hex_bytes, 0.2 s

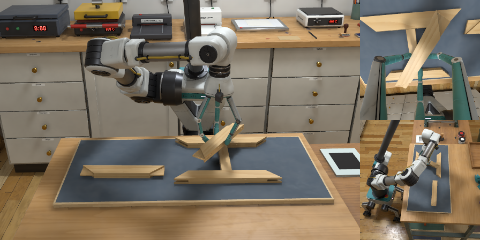R 102 604 1108, -1 100 1, -83 -1 56, 48, tips 0 -33 200, 24 15 199, -25 15 199. Camera 692, -1 44 90, 100 1 0

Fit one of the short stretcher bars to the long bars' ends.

6E959380680480B5DAD08800800800800800800800800800
